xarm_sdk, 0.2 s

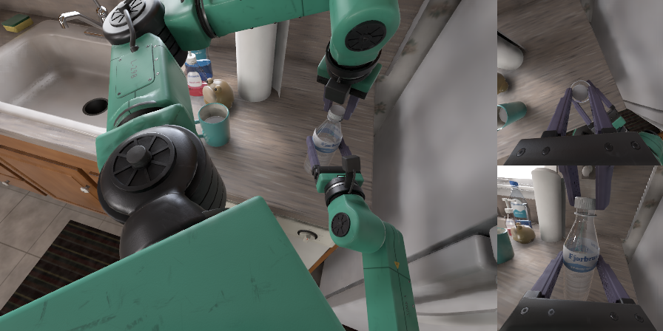R 414 309 106, 46 87 -17, 89 -46 0, 60. L 413 307 207, 36 19 -92, 47 -88 0, 30. Camera 85 66 541, 26 50 -82, 89 -46 0
right.set_servo_cartesian([413.9, 308.6, 106.0, 178.7, -80.0, 63.6])
right.set_gripper_position(634)
left.set_servo_cartesian([412.7, 307.5, 207.1, 179.7, -23.7, 28.3])
left.set_gripper_position(322)

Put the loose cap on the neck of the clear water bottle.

right.set_servo_cartesian([414.3, 308.7, 107.0, 178.6, -80.2, 63.7])
right.set_gripper_position(525)
left.set_servo_cartesian([412.6, 308.2, 204.5, 179.7, -23.6, 28.3])
left.set_gripper_position(513)
